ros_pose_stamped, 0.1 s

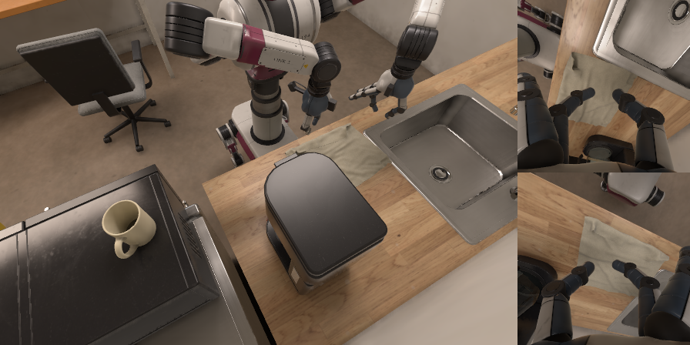R 456 -58 1070, -1 0 -100, -46 89 1, 26, tips 0 -23 145, 23 102 129, 0 20 147, -23 102 129. L 523 166 1080, 0 0 -100, 94 35 0, 26, tips 0 22 145, 23 -99 133, 0 -21 147, -23 -103 129. Camera 886 -437 1723, -47 20 -86, 46 88 -5
right_pose: {position: {x: 0.4556, y: -0.0580, z: 1.0704}, orientation: {x: 0.238, y: -0.971, z: -0.003, w: 0.003}}
right_gripper: {position: 0.0259}
right_thumb: {thumb_x: 0.0000, thumb_y: -0.0231, thumb_z: 0.1450}
right_index: {index_x: 0.0230, index_y: 0.1023, index_z: 0.1290}
right_middle: {middle_x: 0.0000, middle_y: 0.0205, middle_z: 0.1472}
right_ring: {ring_x: -0.0230, ring_y: 0.1025, ring_z: 0.1292}
left_pose: {position: {x: 0.5234, y: 0.1656, z: 1.0800}, orientation: {x: -0.571, y: -0.821, z: 0.001, w: 0.002}}
left_gripper: {position: 0.0255}
left_thumb: {thumb_x: 0.0000, thumb_y: 0.0224, thumb_z: 0.1454}
left_index: {index_x: 0.0230, index_y: -0.0987, index_z: 0.1326}
left_middle: {middle_x: 0.0000, middle_y: -0.0209, middle_z: 0.1467}
left_ring: {ring_x: -0.0230, ring_y: -0.1026, ring_z: 0.1291}

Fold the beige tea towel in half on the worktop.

right_pose: {position: {x: 0.4879, y: -0.0783, z: 1.0328}, orientation: {x: 0.269, y: -0.963, z: -0.003, w: 0.000}}
right_gripper: {position: 0.0190}
right_thumb: {thumb_x: 0.0000, thumb_y: -0.0177, thumb_z: 0.1440}
right_index: {index_x: 0.0230, index_y: 0.1009, index_z: 0.1305}
right_middle: {middle_x: 0.0000, middle_y: 0.0127, middle_z: 0.1446}
right_ring: {ring_x: -0.0230, ring_y: 0.1009, ring_z: 0.1308}
left_pose: {position: {x: 0.5258, y: 0.1515, z: 1.0368}, orientation: {x: -0.518, y: -0.856, z: 0.003, w: 0.003}}
left_gripper: {position: 0.0195}
left_thumb: {thumb_x: 0.0000, thumb_y: 0.0170, thumb_z: 0.1434}
left_index: {index_x: 0.0230, index_y: -0.1017, index_z: 0.1301}
left_middle: {middle_x: 0.0000, middle_y: -0.0140, middle_z: 0.1442}
left_ring: {ring_x: -0.0230, ring_y: -0.1013, ring_z: 0.1304}
